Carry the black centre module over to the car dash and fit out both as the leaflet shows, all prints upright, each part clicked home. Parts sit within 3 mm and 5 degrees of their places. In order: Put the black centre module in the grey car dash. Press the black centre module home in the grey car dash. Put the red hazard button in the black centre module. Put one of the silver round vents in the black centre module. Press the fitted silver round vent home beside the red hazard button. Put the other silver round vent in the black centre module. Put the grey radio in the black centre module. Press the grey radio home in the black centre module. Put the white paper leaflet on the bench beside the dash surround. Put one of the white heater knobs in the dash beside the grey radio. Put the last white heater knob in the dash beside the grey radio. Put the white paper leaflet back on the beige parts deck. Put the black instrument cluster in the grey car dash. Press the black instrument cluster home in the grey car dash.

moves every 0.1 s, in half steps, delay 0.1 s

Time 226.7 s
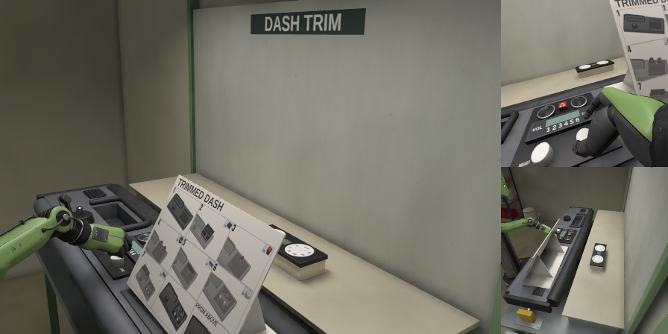C516 R410644539496574567600501505029t515517624i515577625m506543574r490540566e357611436

Rt499487502i502514502m499504523r500498515
Rt500478500i504522500m498526543r498511540
Rt500477498i506519499m498551544r497550553
Rt500484497i504514497m499557526r497566538
Rt500492498m500534507r499553513
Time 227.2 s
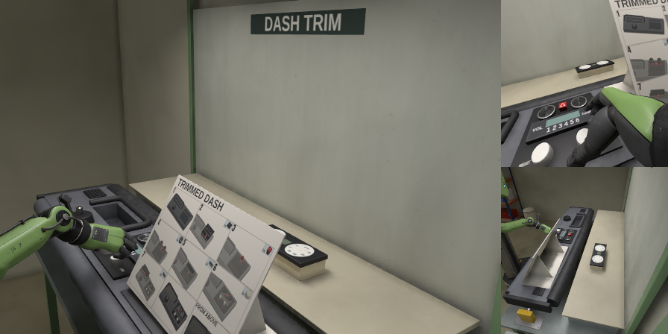C516 R410644539496574567600501505090t515491624i520602625m504589626r487582623e357611436

Rm500517499r501520499
Rr501508498
hold
hold
hold
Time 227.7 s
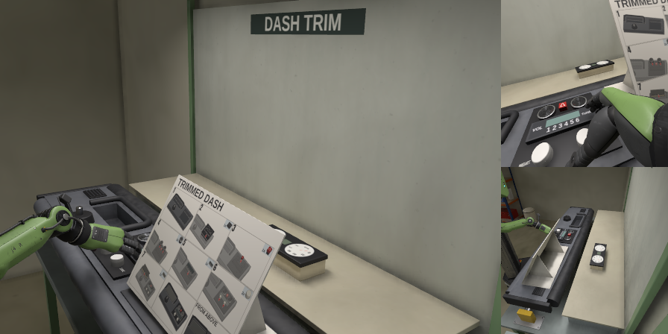C516 R410644539496574567600501505096t515488623i521606624m504606625r488607622e357611436

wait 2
R500498500499500499500t500502501i500498501m500499500r500499500
R504488499494498494500t500514501i500486501m500490500r500491500
R508476500490494490500t500517501i500484501m500487500r500488500
R513464499485490484500i500488500m500488500r500488500
R514452497479488478500t500504500m500488500r500488500
R517446497476486476500t500504500i500495500m500495500r500495500
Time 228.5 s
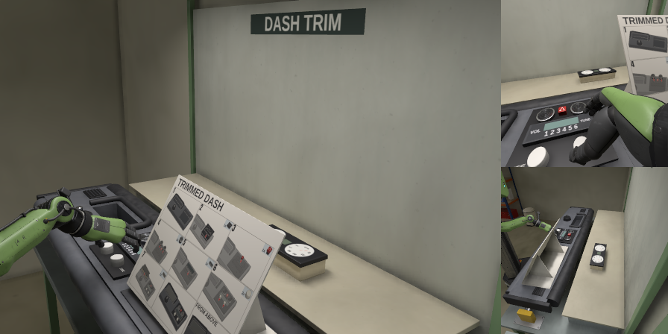C516 R412637538501581558599491512071t515505624i521590625m504591625r488592622e362609437

R518444496476486476500m500495500r500495500
R520442495476486476500t500507500i500498500m500501500
R520438492475488474500t500501500i500499500m500498500
R520438492475488474500
R520438492474488476500
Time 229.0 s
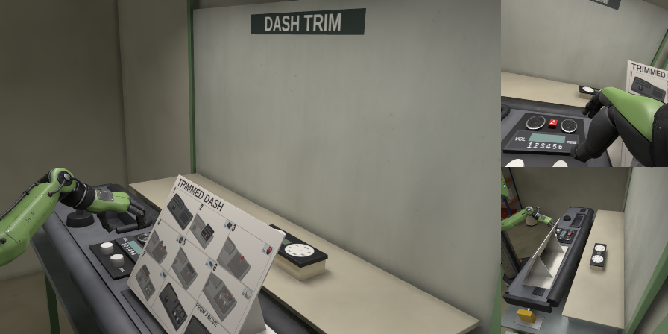C516 R418621535515591540592473528062t515509624i521586625m504586625r488587622e372605439

R523436492472490474500
R524434490472492474500
R524432488471494476500
R527432485471494476500
R531432484469496477500
